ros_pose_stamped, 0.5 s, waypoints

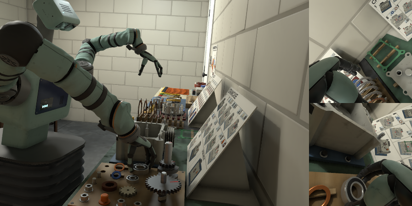R 500 -119 896, 0 0 -100, 58 81 0, 47, tips 12 10 105, 20 70 106, 5 70 105. L 353 423 1132, 0 0 -100, -99 -16 0, 81, tips 13 10 103, 18 -89 104, 3 -90 105. Camera 741 -872 1241, -26 95 -18, 96 28 6
right_pose: {position: {x: 0.5002, y: -0.1185, z: 0.8961}, orientation: {x: 0.307, y: 0.952, z: -0.001, w: 0.000}}
right_gripper: {position: 0.0474}
right_thumb: {thumb_x: 0.0124, thumb_y: 0.0101, thumb_z: 0.1046}
right_index: {index_x: 0.0199, index_y: 0.0701, index_z: 0.1056}
right_middle: {middle_x: 0.0054, middle_y: 0.0701, middle_z: 0.1053}
left_pose: {position: {x: 0.3525, y: 0.4234, z: 1.1320}, orientation: {x: 0.760, y: -0.649, z: 0.001, w: 0.001}}
left_gripper: {position: 0.0806}
left_thumb: {thumb_x: 0.0127, thumb_y: 0.0103, thumb_z: 0.1033}
left_index: {index_x: 0.0178, index_y: -0.0890, index_z: 0.1043}
left_middle: {middle_x: 0.0034, middle_y: -0.0895, middle_z: 0.1052}

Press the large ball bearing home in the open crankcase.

right_pose: {position: {x: 0.4995, y: -0.1183, z: 0.9138}, orientation: {x: 0.307, y: 0.952, z: -0.001, w: 0.000}}
right_gripper: {position: 0.0301}
right_thumb: {thumb_x: 0.0147, thumb_y: 0.0356, thumb_z: 0.0995}
right_index: {index_x: 0.0192, index_y: 0.0566, index_z: 0.1034}
right_middle: {middle_x: 0.0055, middle_y: 0.0567, middle_z: 0.1021}
left_pose: {position: {x: 0.3525, y: 0.4232, z: 1.1320}, orientation: {x: 0.760, y: -0.649, z: 0.001, w: 0.000}}
